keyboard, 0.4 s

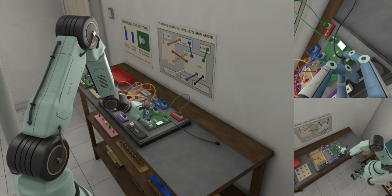R -43 677 991, 60 73 34, -55 68 -49, 17, tips 0 27 100, 12 2 146, -10 -1 144. Base. Camera 758, -4 49 87, 100 8 0

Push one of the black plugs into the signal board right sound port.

> a2 f1 w1 k3 e1 x15
